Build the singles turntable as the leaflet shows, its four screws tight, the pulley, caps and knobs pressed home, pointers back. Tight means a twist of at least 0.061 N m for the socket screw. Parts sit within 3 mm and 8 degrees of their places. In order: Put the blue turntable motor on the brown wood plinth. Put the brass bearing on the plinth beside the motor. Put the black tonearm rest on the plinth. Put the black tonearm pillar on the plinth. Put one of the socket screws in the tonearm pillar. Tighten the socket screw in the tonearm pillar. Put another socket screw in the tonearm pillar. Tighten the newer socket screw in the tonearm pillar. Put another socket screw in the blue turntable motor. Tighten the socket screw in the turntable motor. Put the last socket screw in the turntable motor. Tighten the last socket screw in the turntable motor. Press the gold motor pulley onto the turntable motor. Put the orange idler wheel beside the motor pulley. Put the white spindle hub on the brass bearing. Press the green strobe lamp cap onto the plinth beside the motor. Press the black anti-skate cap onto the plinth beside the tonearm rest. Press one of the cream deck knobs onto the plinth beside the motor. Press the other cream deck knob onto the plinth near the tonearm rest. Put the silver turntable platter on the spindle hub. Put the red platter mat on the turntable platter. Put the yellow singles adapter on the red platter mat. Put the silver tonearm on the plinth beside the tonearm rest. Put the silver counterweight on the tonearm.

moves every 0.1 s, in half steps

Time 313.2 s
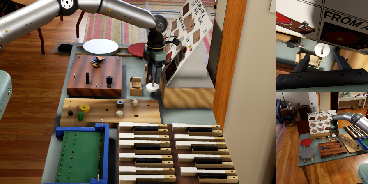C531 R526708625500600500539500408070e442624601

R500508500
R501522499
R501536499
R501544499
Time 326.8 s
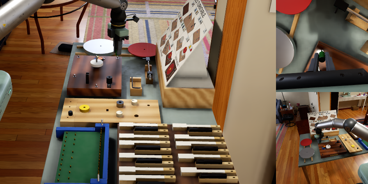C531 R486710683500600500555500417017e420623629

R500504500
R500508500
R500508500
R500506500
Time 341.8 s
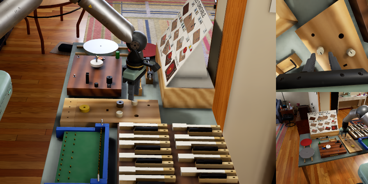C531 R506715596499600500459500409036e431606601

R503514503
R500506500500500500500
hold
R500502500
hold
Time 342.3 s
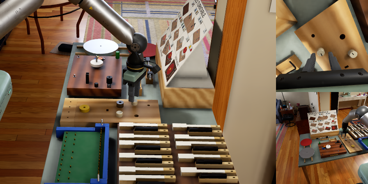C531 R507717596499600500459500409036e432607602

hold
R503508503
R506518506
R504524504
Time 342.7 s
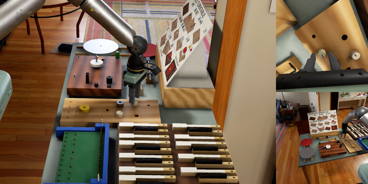C531 R507719597499600500459500409036e433609602

R501520501
R500514500
R503510500
R501506499
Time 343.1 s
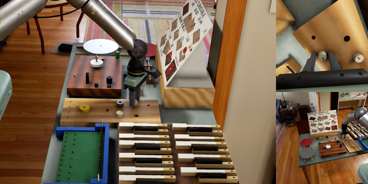C531 R508722597499600500459500409036e434611602

R500504500
hold
hold
hold
R500498500500500500464
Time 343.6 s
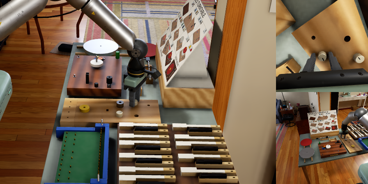C531 R507723597499600500459500409036e434611602

hold
R500500500
hold
R500486500500496500500
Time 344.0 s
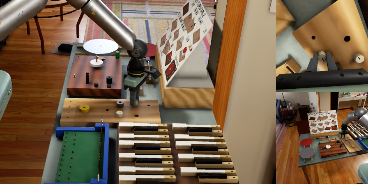C531 R507723597499600500459500409023e434611602

R500462500500488500500
R492436509500472500500
R479418521500452500500
R465416541500438500500
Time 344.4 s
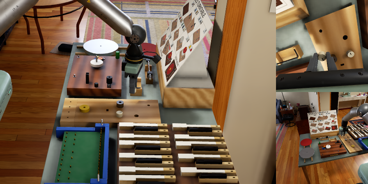C531 R504707600500600500486500401023e429602600

R452434560499430501500e446450503
R445456572499426501500e452460509
R444476577500424500500e459468507
R444490574501422501500
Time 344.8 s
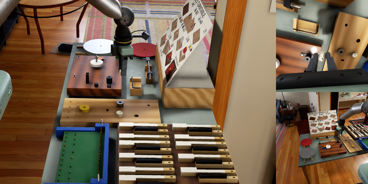C531 R494699614500600500535500406023e418593601

R445498572499422501500
R445500572500424500500
R444502571501424501500
R445500570500424500500
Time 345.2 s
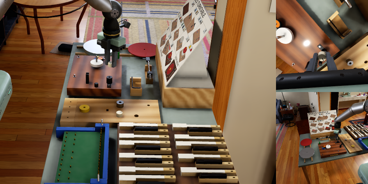C531 R480699632500600500586500448023e413589601

R447498568500424500500
R447496568500422500500
R449496568501424501500
R448498572501424501500e485500516
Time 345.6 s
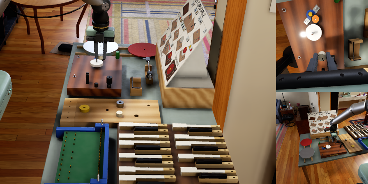C531 R469698647500600500600500505023e410588603

R445498572500424500500
R442500575500422500500
R442500575500422500500
R441506577500424500500
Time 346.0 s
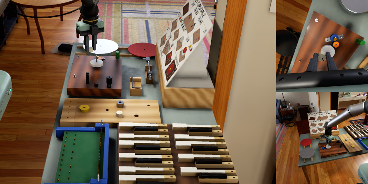C531 R456698664500600499580500560023e407589607

R440510581500426500500
R441526577500430500500
R444546568503436500500
R459552550503450500500
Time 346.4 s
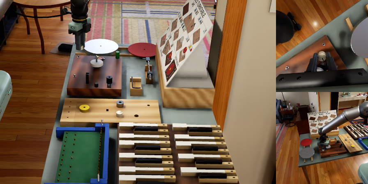C531 R445704678500600500544500590023e407594614

R479544524500470500500
R493530507500486500500
R499518501
R500508500
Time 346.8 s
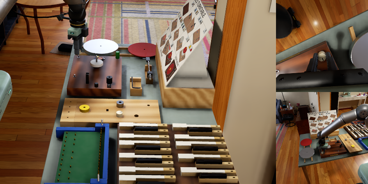C531 R442711681501600500530500595023e409598617

R500502500500500500500
R501500499
hold
hold
R500504500500496500500
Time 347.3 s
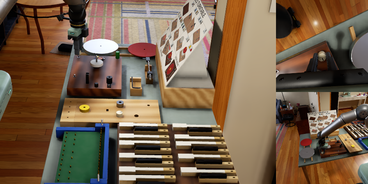C531 R442712681501600500530500595023e409598617

R500508500500494500500
R500508503500496500500
R499506501
R499506501
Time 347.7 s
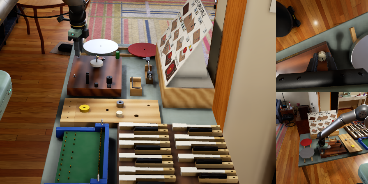C531 R442713682501600500527500596023e410599618

R500506500
R500506500
hold
R500502500
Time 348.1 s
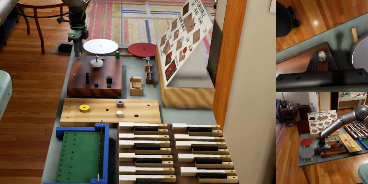C531 R442714682501600500527500596023e410599618

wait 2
R500500500
hold
R500506500
R500512500
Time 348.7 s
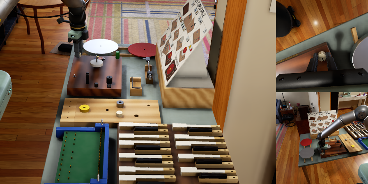C531 R442715682501600500527500596023e410600618

R500514500
R500510500
R500512500
R499514499
R500516497
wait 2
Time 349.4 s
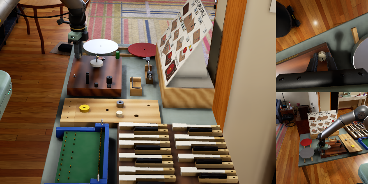C531 R442716682501600500527500596023e411600619

R500512497
R500508497
R501504499
R501502499
R501500499
R501498499
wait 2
R500498500500500500515
R501498499500500500513
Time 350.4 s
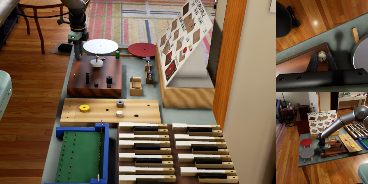C531 R442716682500600500527500596023e411600618

hold
hold
R499486501e487492501
R497462500500502500500e482480493
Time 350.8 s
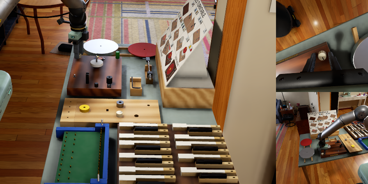C531 R442715681500600500527500596036e410599618

R507446482500506500500
R525448446500510500500
R539462418500514500500
R543478402500516500500
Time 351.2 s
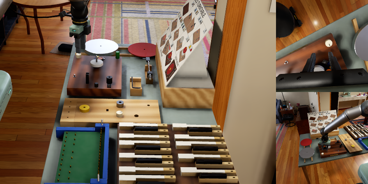C531 R447704671501600500534499594036e408591609

R548492398499518501500
R549496399499520501500
R550498401500520500500
R550500401500520500500
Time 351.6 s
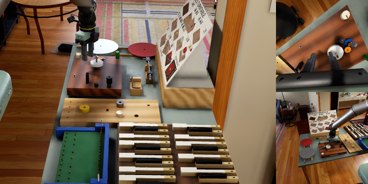C531 R456703652500600500546500589036e410586598

R552502399500522500500
R550502401497522500500e508492466
R548500401497522500500e508494469
R546500402500524500500
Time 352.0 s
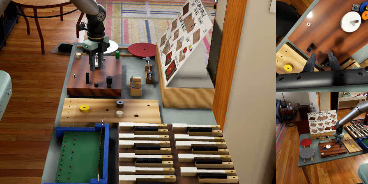C531 R468703627500600499561500579036e413584589

R546500399500524500500
R548500401500522500500
R549500399500520500500
R549500399500520500500
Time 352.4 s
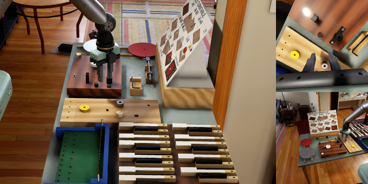C531 R479703605500600500574500567036e417583580

R546504402500520500500
R546510402499520499500
R543526408499518499500e534520474
R538546419500514500500e542530480
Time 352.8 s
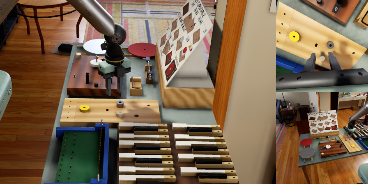C531 R489706583500600500583500555036e423586572

R527552442500510500500
R513546470500508500500
R504530490
R501518499
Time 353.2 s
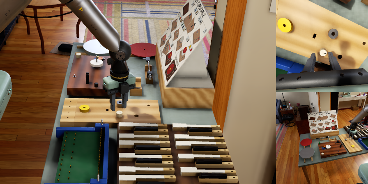C531 R493715575500600500586500550036e430592570

R500510500
R499504501
hold
hold
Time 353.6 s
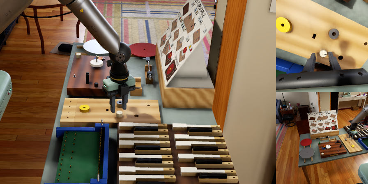C531 R493717575500600500586500550036e430592570

hold
R504510501
R506518503
R504522501
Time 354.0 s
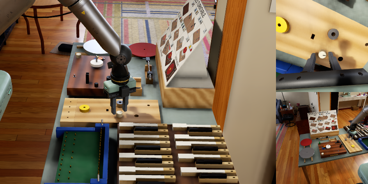C531 R493719575500600500586500550036e432594570

R500520500
R500516500
R500510500
R501504499
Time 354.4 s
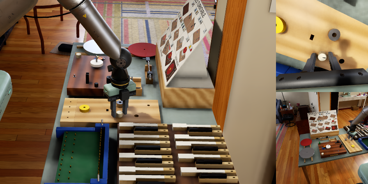C531 R493722575500600500586500550036e433596570

R501502499
R500502500
hold
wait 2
R500500500500500500464
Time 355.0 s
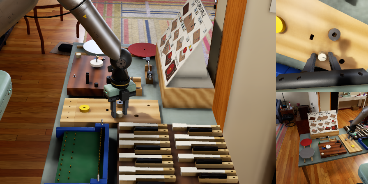C531 R493723575500600500586500550036e434596570

hold
hold
hold
R500486500
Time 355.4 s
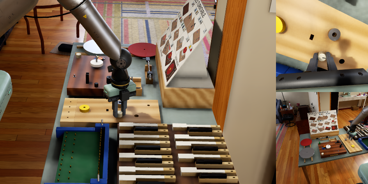C531 R494723575500600500586500550023e434596570

R499462501500502500500
R490438513500504500500
R478424531500506500500
R459430553500510500500
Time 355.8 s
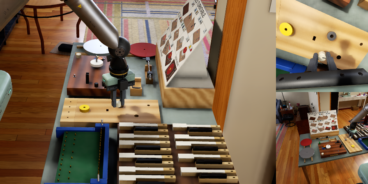C531 R491710579501600500588499548023e426589571

R444450568499510501500
R435470580499510501500
R431484584500512500500
R428494584500514500500
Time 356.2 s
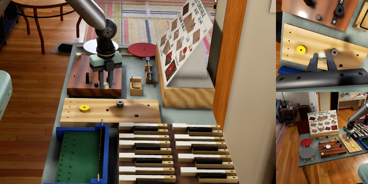C531 R479703593501600499591500541023e414581578

R428498584501512501500e458486540
R430498585501512501500
R430496582500512500500
R431498581500512500500
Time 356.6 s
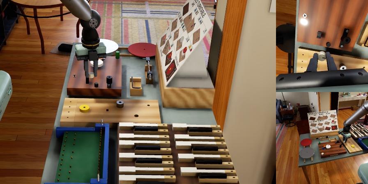C531 R462702614501600499595500531023e405578586

R430502582501512501500
R431512581501510501500
R435526577500508500500
R452534560500506500500
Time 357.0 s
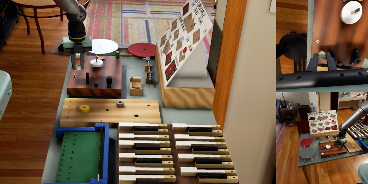C531 R447705631500600500597500523023e399578594

R476536533500504500500
R493528513
R499518504
R500510500
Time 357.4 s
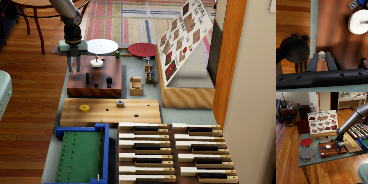C531 R443711636501600500598500522023e401581599

hold
hold
hold
R501504499500494500500
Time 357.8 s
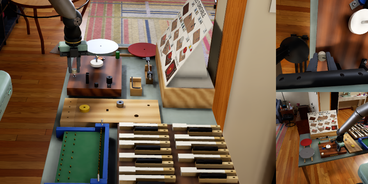C531 R443712636501600500597500522023e401581599

R501510499500488500500
R501510499
R500506500
R500504500
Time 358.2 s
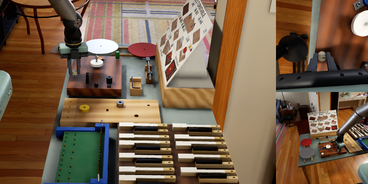C531 R444713635500600500596500527023e403582599

R500506500
R500506500
R500504500
hold
hold
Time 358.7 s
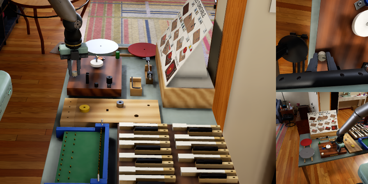C531 R444714636501600500596500527023e403583600

R500508500500498500500
R501514499
R500512497
R499510499
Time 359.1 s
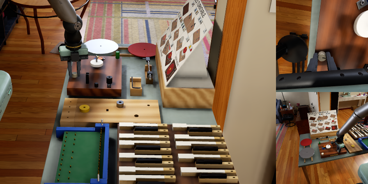C531 R444716635500600500596500528023e404584600

R500512497
R500514497
R500516497
R500518497
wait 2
R500512497
R500508497
R499504499
R500502497
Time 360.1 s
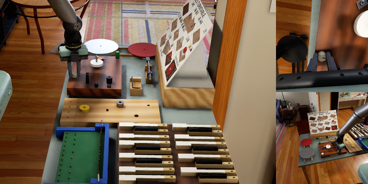C531 R444716636501600500596499528023e404584600

R500498497
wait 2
R499496499499498501514
R499496499499498501510
hold
